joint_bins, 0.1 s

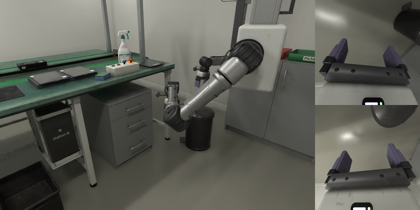R joints 6 66 -25 132 58 -88 -110, 345 -342 667, 10 4 -99, -38 -92 -7, 94. L joints 39 20 -66 103 42 -91 -122, 439 25 588, 9 -13 -99, -18 -98 11, 94. Torso joints 136. Base. Camera 0 1076 1156, 42 -81 -42, -89 -45 -2

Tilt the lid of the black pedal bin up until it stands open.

129 128 128 128 128 128 128 255 128 128 128 128 128 128 128 255 128 128 128 130
